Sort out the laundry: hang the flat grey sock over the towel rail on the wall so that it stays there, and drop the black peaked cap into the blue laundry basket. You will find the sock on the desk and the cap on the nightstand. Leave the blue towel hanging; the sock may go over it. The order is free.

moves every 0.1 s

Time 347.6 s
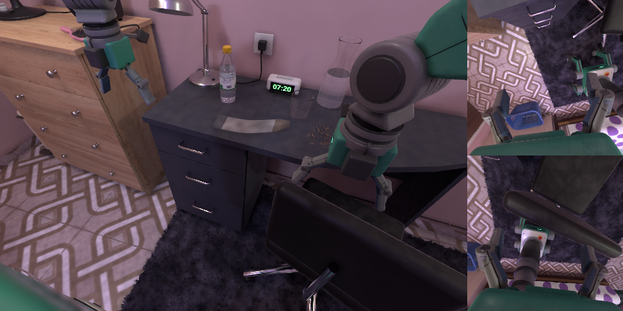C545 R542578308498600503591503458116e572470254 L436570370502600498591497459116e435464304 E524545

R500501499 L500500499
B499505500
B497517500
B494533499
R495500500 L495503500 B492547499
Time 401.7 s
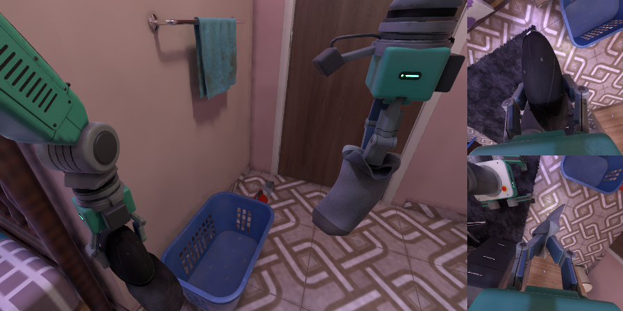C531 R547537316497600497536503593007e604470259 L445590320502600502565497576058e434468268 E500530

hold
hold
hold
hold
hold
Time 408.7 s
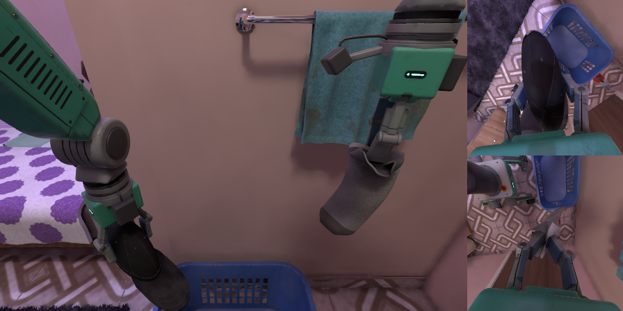C530 R551536319497600497536504593007e609471262 L449589323502600502565498576058e440468271 E500530

hold
hold
hold
hold
hold
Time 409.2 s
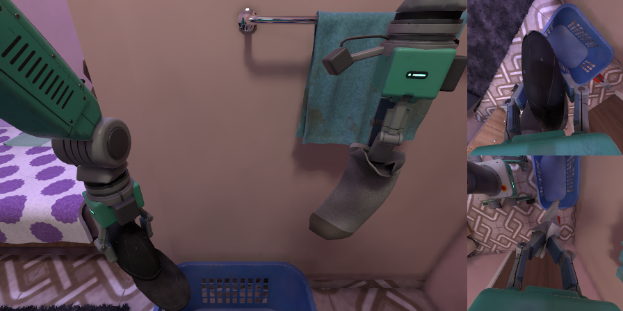C530 R551536319497600497536504593007e610471263 L450589323502600502565497576058e442468272 E500530

hold
hold
hold
hold
hold
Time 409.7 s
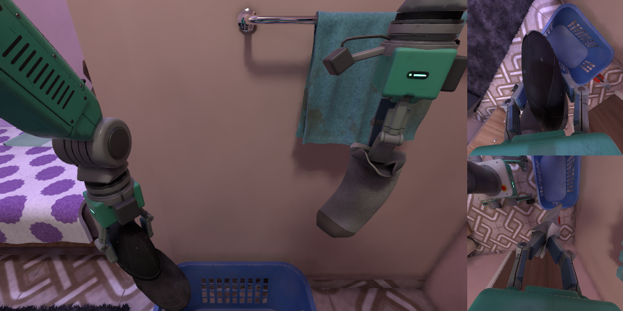C530 R551536319497600497536504593007e611471263 L450589323502600502565497576058e442468271 E500530

hold
hold
hold
hold
hold
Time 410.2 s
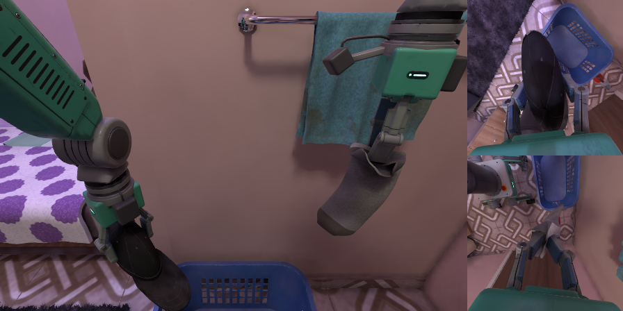C530 R551536319497600497536504593007e611471263 L450589323502600502565497576058e442468271 E500530

hold
hold
hold
hold
L508516506500499500500
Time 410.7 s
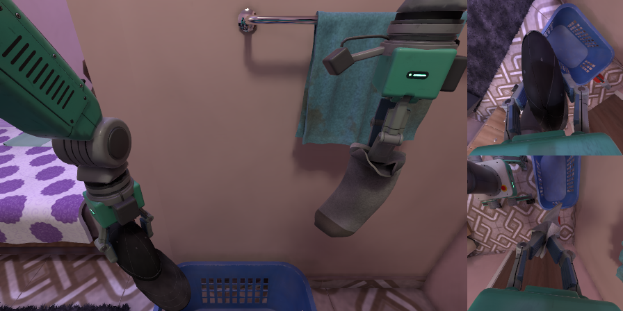C530 R551536319497600497536504593007e611471263 L450589323502600502565497576058e442468271 E500530

L518534513
L523546516500499500500
L523545517
L523544517501498499500
L523544517
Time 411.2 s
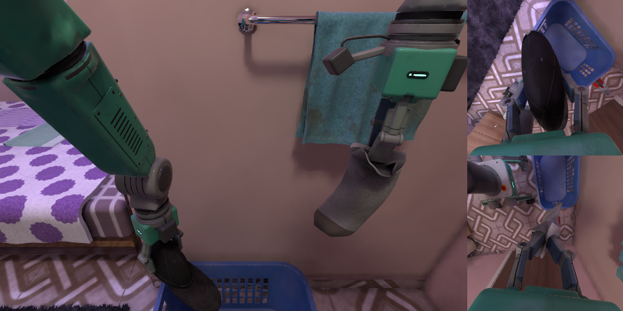C530 R551536319497600497536503593007e611471263 L462613332502600501563498578058e452484288 E500530

L523544517501498500500e515542528
L522543518501498500500e508543528
L522543518e505545526
L522544517501499499500e504547524
L521545515501498499500e502549522
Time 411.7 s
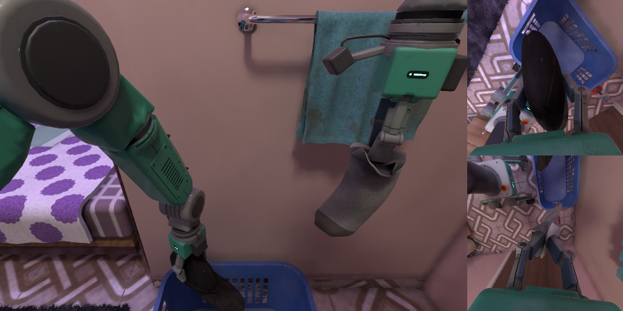C530 R551536319497600497536503593007e610471262 L473636341502600501561498579058e457506301 E500530

L519545515e499551521
L515547513e498553518
L513548510501499500500e499554514
L510549507
L508549506e499556507
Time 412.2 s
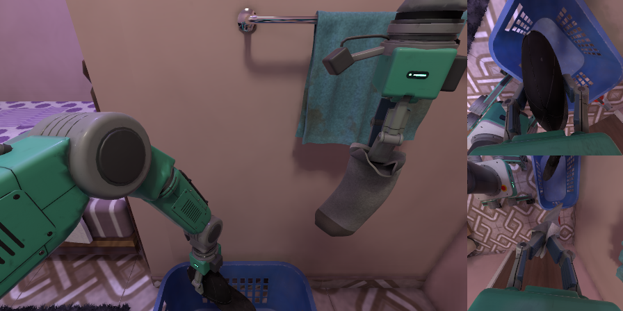C530 R551536319497600497536503593007e610471262 L480659346502600501559498581058e457532309 E500530

L505550505
L503551505
L502552503
L502552502
L502552503
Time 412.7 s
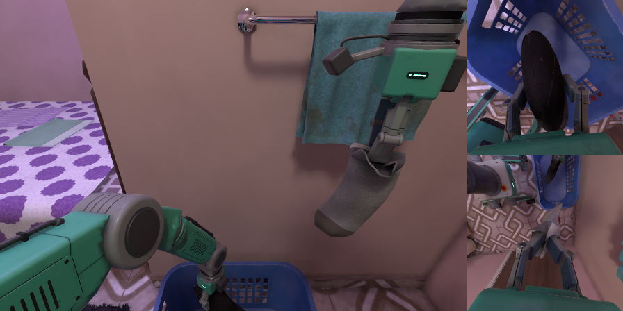C530 R551536319497600497536503593007e610471262 L483689349502600501559498580058e457563307 E500530

L502548503
L501530501
L499510500
hold
hold
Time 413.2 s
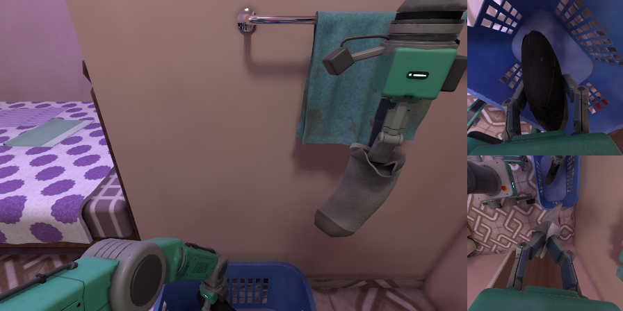C530 R551536319497600497536503593007e610471262 L484700349502600502559497580058e456581301 E500530

L499498500
hold
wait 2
L499498499500500500525
hold
hold
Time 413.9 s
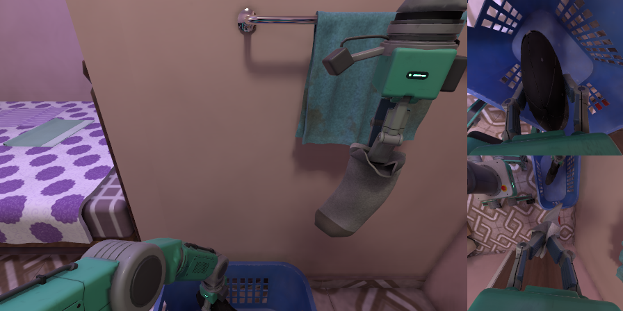C530 R551536319497600497536504593007e610471262 L483700349502600502559497580059e456582301 E500530

L500498499
hold
hold
hold
hold
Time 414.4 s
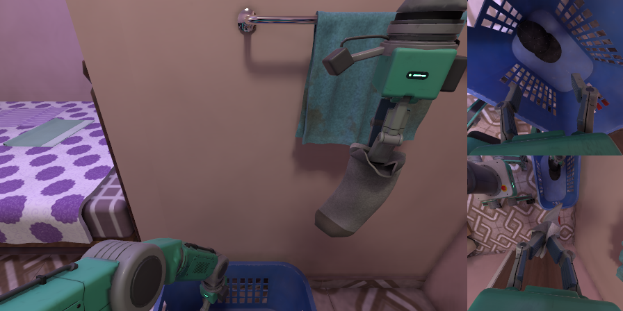C530 R551536319497600497536504593007e610471262 L484700349502600502559497580084e456582301 E500530

hold
hold
L500496499
hold
hold
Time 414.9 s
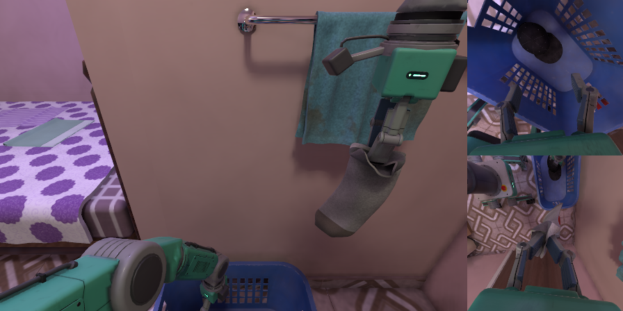C530 R551536319497600497536504593007e610471262 L484700349502600502559497580084e456581301 E500530

L499498499
hold
L499498499500500499532
hold
hold
hold
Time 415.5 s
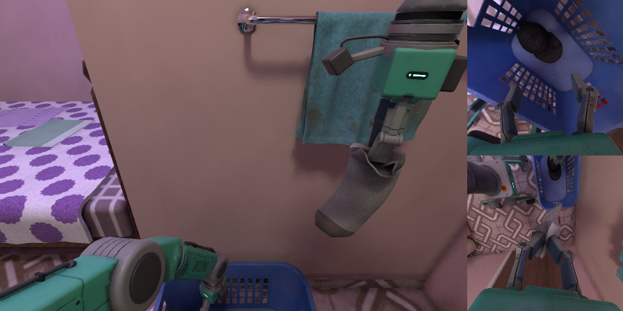C530 R551536319497600497536504593007e610471262 L484700349502600502559497580088e456581301 E500530

hold
hold
hold
hold
R493485514507497499500 L500476499
R487472529515494497500 L499454499
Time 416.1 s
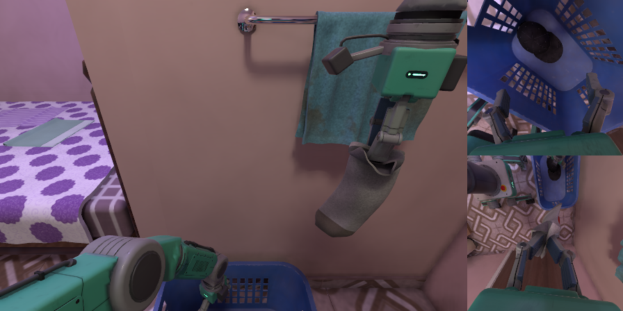C530 R551535321497600500535501594007e609470262 L483698349502600502559497580116e456577303 E500530

R483464536519492496500 L496442499
R484466536519492496500 L491448494
R484466538519492497500 L484451491e492443510
R484466538519492497500e490498502 L476454487e486445508
R483466537519493497500e482497506 L470458483e483449505
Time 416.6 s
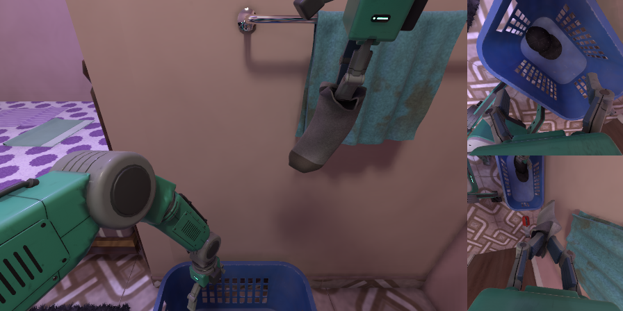C530 R543518340501595532522469592006e599466263 L478671346503600503559496580116e455543310 E500530

R482466537519493496500e480496505 L467459481e481452502
R481466537520492496500e480497505 L464461481e479454500
R482466537520492496500e482498507 L463460481e477456497
R483466537520492497500 L464461481e476458495
R484469535519493497500 L464461481e475460493
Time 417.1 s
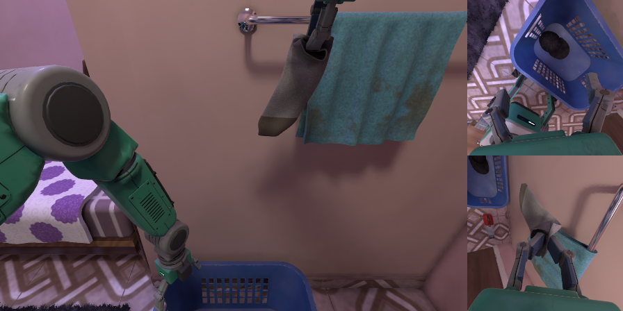C530 R534502359500580560508440579006e590465265 L461652337503600503559496580116e445518309 E500530

R490479522513495498500 L463461481e473461491
R496491508 L463461481e471462489
L463461480e469463486
R500499499 L466464482e471467484
L478476488e480480489
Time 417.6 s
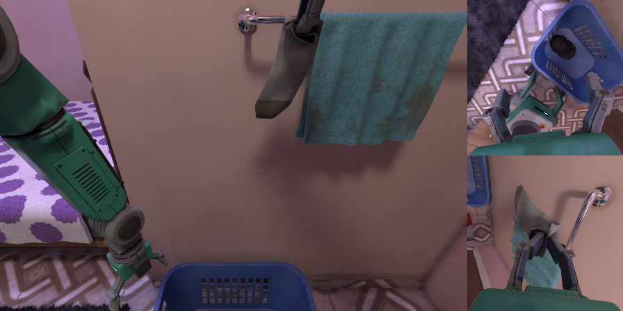C530 R532497365499573569503431573006e588465266 L442633327503600503559496580116e432498302 E500530

Le491494497
hold
hold
hold
hold
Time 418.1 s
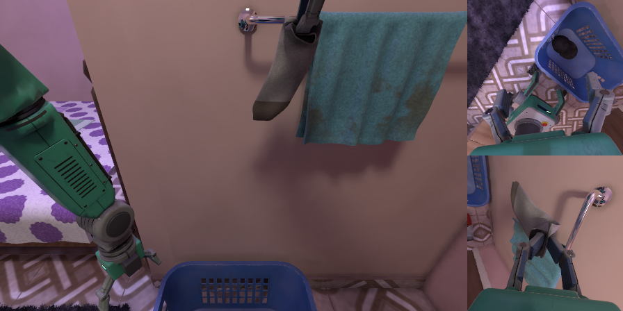C530 R532497365499573569503431573006e588465266 L440631326503600502559497580116e430496301 E500530

R500497498
R500496498
R500496498
hold
L500499500
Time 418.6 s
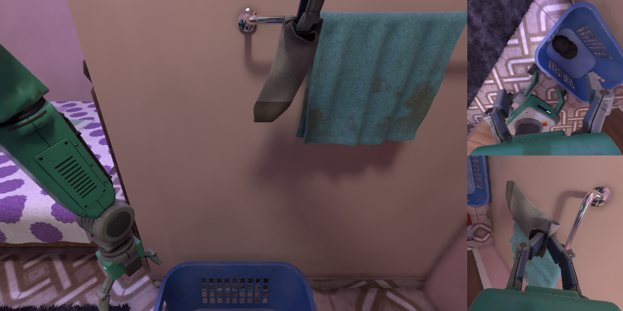C530 R532496365499573569503431573006e588465266 L440631326503600502559497580116e430496301 E500530

hold
hold
hold
hold
hold
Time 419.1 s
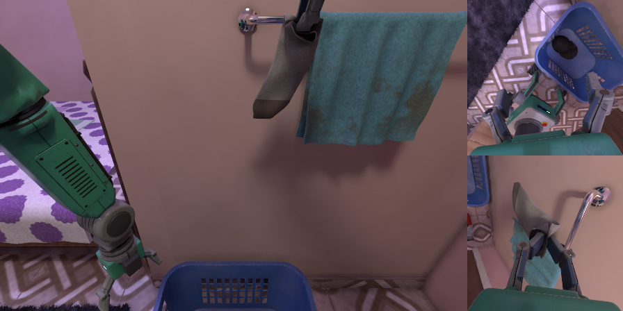C530 R532496365499573569503431573006e588465266 L440631326503600502559497580116e430496301 E500530

hold
hold
hold
hold
hold
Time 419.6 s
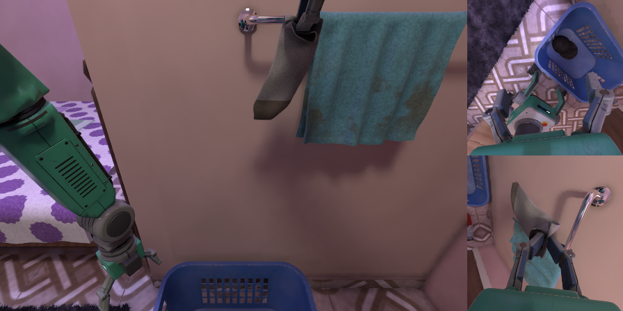C530 R532496365499573569503431573006e588465266 L440631326503600502559497580116e430496301 E500530

hold
R500498499
R500497499 L500497499
R500493499e498496503 L500493499e500496501
R500488498e498490503 L500488499e500491501
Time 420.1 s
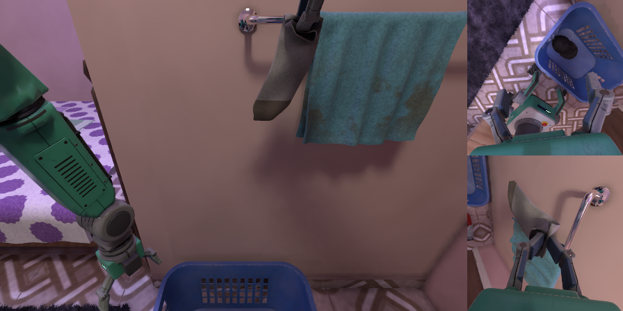C530 R532496365499573569503431573006e587464266 L440630326503600502559497580116e430495301 E500530

R500483498e498485503 L500483500e500487502
R500480498e498482503 L500480499e499484502
R500476499e498480503 L500476499e499480501
R500472499e498479503 L500472499e498476499
R500472498e498479503 L500472500e498477499
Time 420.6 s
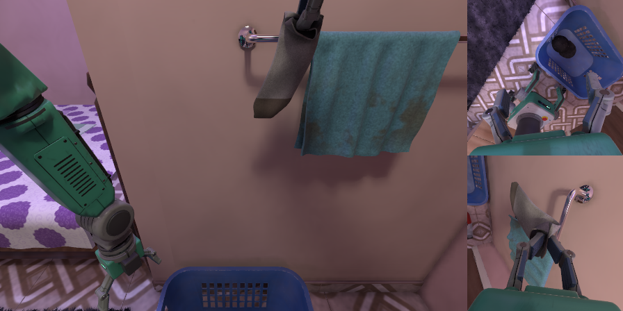C530 R532495365499573569503431573006e587463266 L440630326503600502559497580116e430494300 E500530

R500475498e498480503 L501475500e498479501
R500477499e498480503 L501478499e499481502
R500477499e498480503 L500478499e499481502
R501476499e499480503 L500476499e499480501
R501477499e499480503 L500477499e499481501
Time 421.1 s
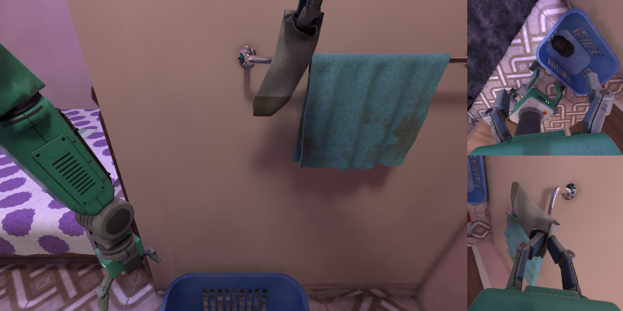C530 R532494365499573569503431573006e587464266 L441629326503600502559497580116e430494300 E500530

R500479499e499480504 L500479499e499482502
R500478499e499480503 L500478499e499481502
R500478499e499480503 L500477500e499481501
R500477498e499480503 L500477499e499481501
R500477498e499480503 L500477499e499481501
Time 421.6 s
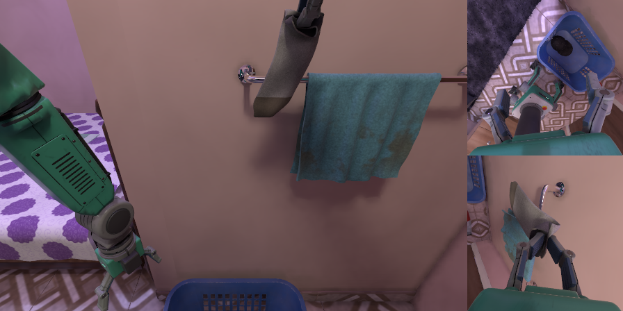C530 R532495365499573569503431573006e587464266 L441629326503600502559497580116e430494300 E500530

R500477499e499480503 L500478499e499481502
R500477499e498480503 L500477499e499480501
R500478498e499480503 L500478499e499481502
R500477498e499480503 L500477499e499481502
R501477498e499480503 L500478499e499481502
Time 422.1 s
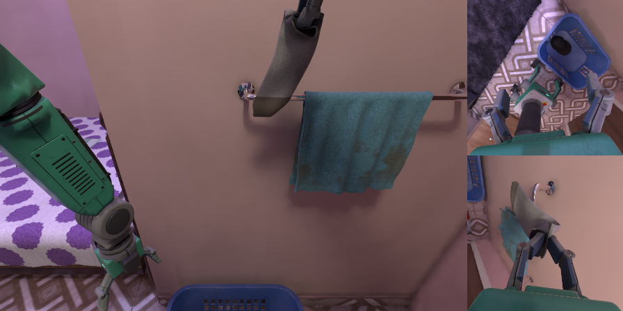C530 R532495365499573569503431573006e587464266 L440629326503600502559497580116e430494300 E500530

R500477499e498480503 L500478499e499481501
R500477499e498480504 L500477499e499481501
R500477499e498480504 L500477499e499480501
R500478498e499480504 L500477499e499481502
R501478498e499480503 L500478499e499481502
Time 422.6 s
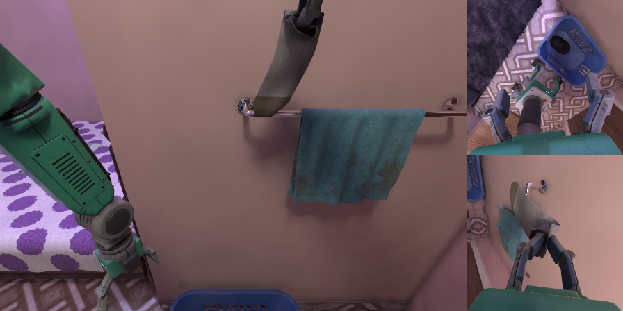C530 R532495365499573569503431573006e587464265 L440629326503600502559497580116e430494300 E500530

R500477498e499480503 L500478499e499481502
R500479499e499480504 L500480499e499483503
R500483499e499481504 L500483499e500486504
R501489499e499487504 L500488500e500491504
R500494498e499494503 Le500497502
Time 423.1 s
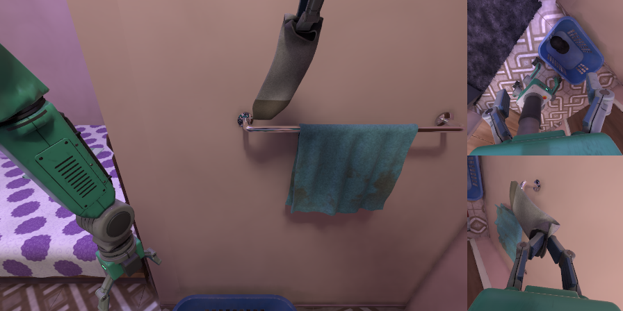C530 R532496365499573569504431573006e587464266 L440631326503600502559497580116e430496301 E500530

R500497498e499500504 L500497499
hold
hold
hold
hold
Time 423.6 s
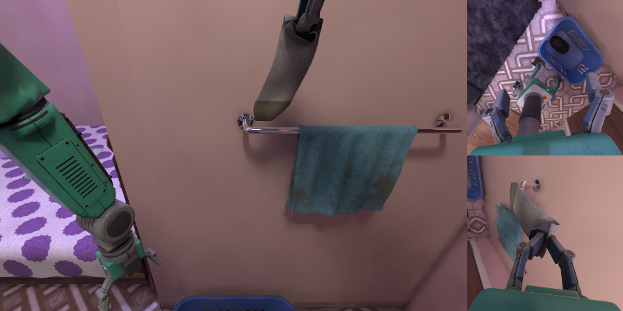C530 R532496365499573569503431573006e588464266 L440631326503600502559497580116e430496301 E500530

hold
hold
R502498517
R505499536
R506500547500501500500
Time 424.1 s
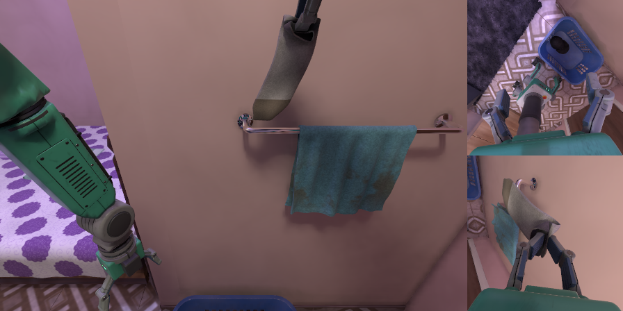C530 R533496372499573569503431573006e585467271 L440630327503600502559497580116e430496301 E500530

R506500546
R505503538
R504510528
R502521515e500514517
R502530504e506509509
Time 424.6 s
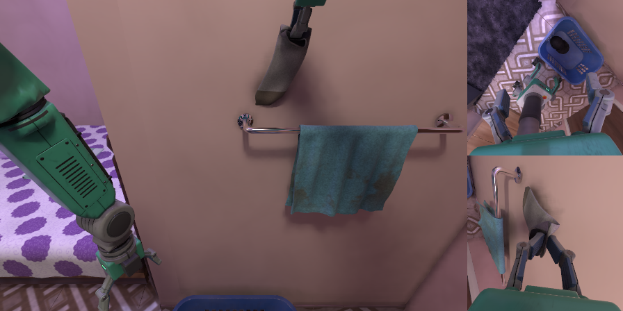C530 R535500389499573568504432573006e580475283 L440631326503600502559497580116e430496300 E500530

R501536499e507506505
R500537498e504506505
R500539500e502507508
R500542503e500509510
R500543505e498511512
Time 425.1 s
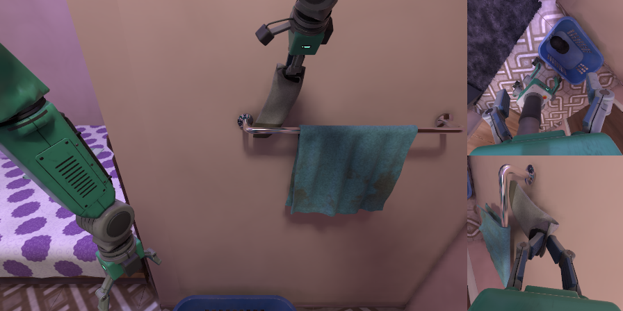C530 R535520391499573569504431573006e582477285 L440630326503600502559497580116e430496300 E500530

R500543504e497512513
R500539497502500500500
R500533489503500500500
R500523479505500500500
R500516471506500500500e493486485
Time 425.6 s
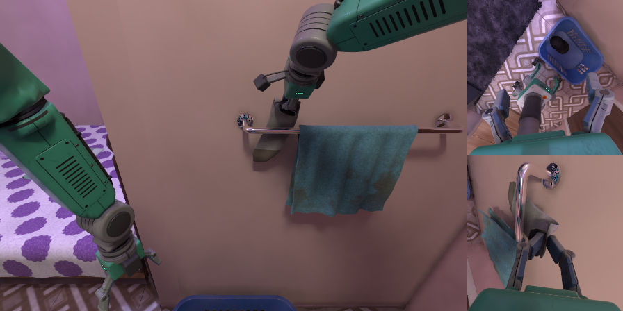C530 R535542388499570571504429570006e580477285 L440631326503600502559497580116e430496300 E500530

R500517469507500500500
R500521472507500500500
R499527479506500499500e487498498
R500530484506500499500e496507509
R500532491504500500500
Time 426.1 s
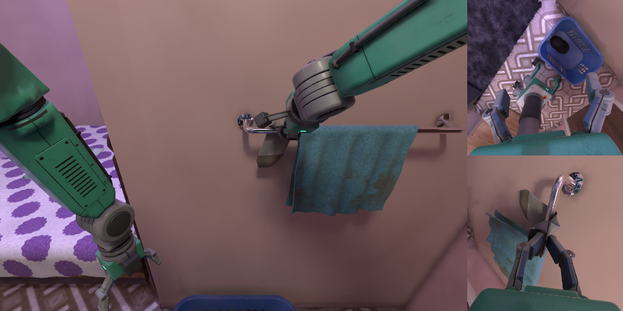C530 R535554376500561579503421561006e575473280 L441630326503600502559497580116e430496300 E500530

R500531495503500501500
R500530500
R500527504
R501522509
R501517511
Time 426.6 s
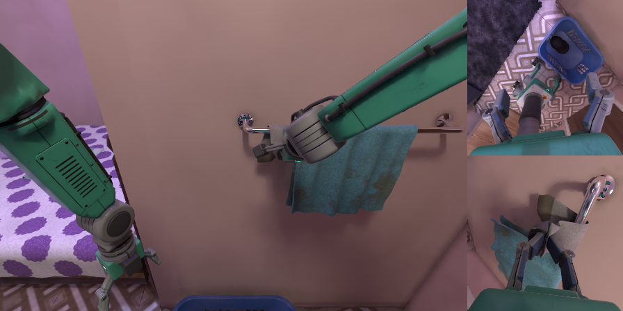C530 R535569378499559581504420559006e576481289 L440630326503600502559497580116e430496300 E500530

R501509507
R501502502
hold
hold
hold
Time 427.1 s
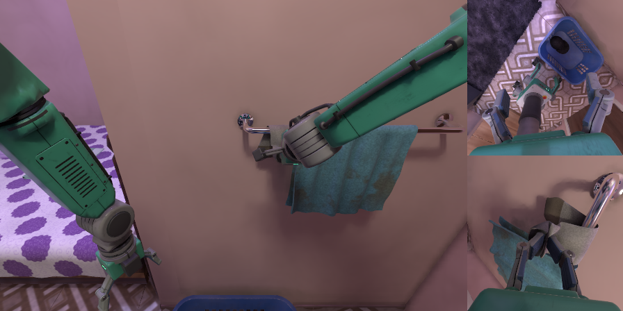C530 R535572380499559581504420559006e576483292 L440630326503600502559497580116e430496300 E500530

R500499499
hold
hold
hold
hold
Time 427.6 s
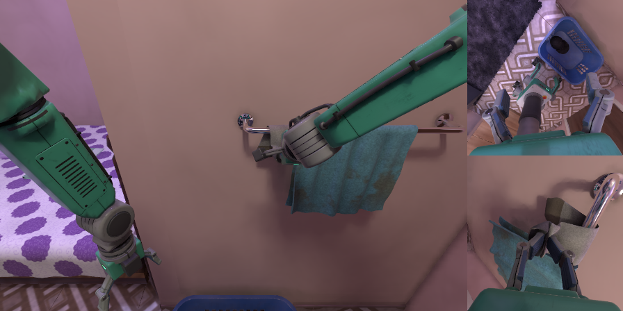C530 R535572380499559581504420559006e575484292 L440630326503600502559497580116e430496300 E500530

hold
R500498499500500500528
hold
hold
hold
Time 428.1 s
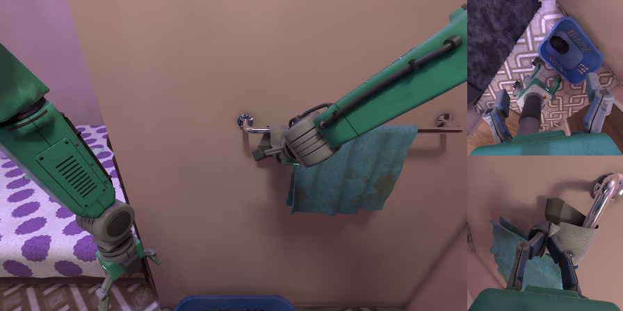C530 R535572380499560580504420560008e575483291 L440630326503600502559497580116e430496300 E500530

hold
hold
hold
R501499498
hold
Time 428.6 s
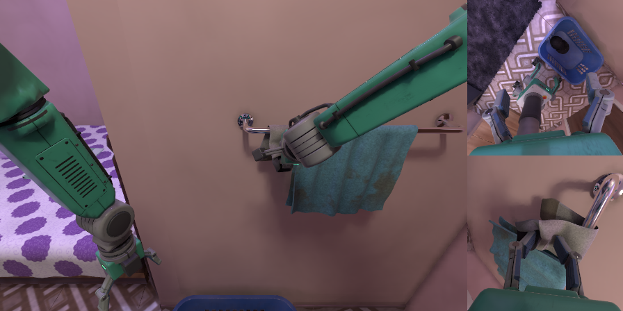C530 R535572380499559580504420559035e575483291 L440630326503600502559497580116e430496300 E500530

hold
hold
hold
hold
hold
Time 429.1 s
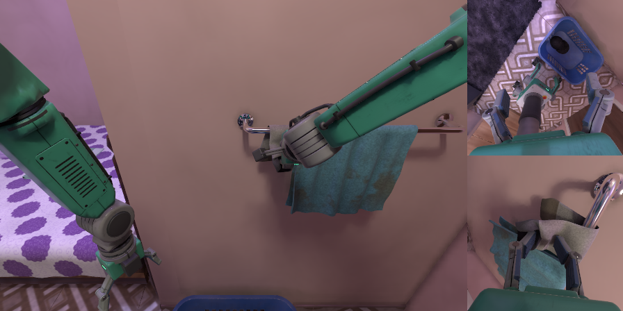C530 R535572380499559580504420559034e576483292 L440630326503600502559497580116e430496300 E500530

R500500486
R499501472
R499499462
R500496458
R499491454
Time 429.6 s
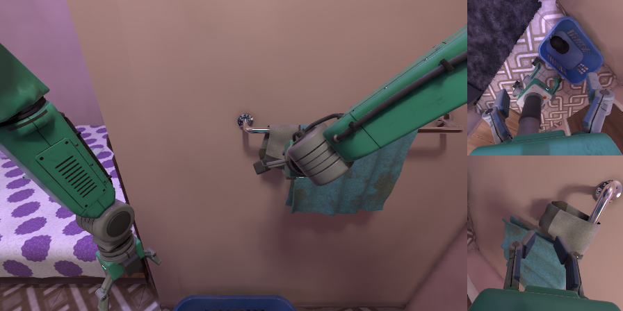C530 R535572366499559581504420559035e578479288 L440630326503600502559497580116e430496300 E500530

R499487450
R499484446
R499483448
R499488466
R500495486
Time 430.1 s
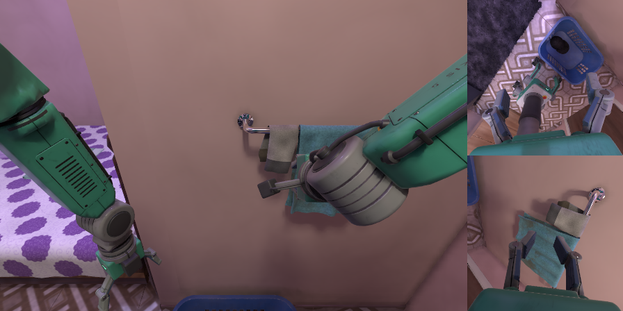C530 R534566344499559581504419559035e579469276 L440630326503600502559497580116e430496301 E500530

hold
hold
hold
hold
hold
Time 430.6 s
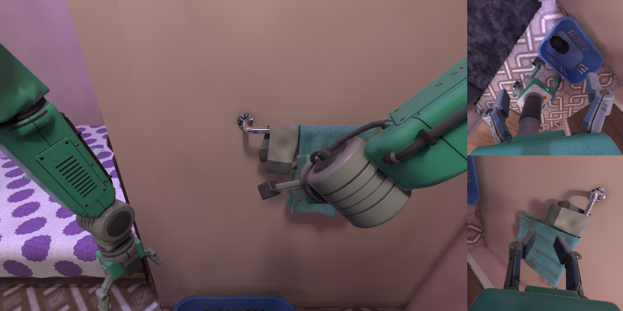C530 R534566342499559580504420559035e579469276 L440630326503600502559497580116e430496301 E500530

hold
hold
hold
hold
hold
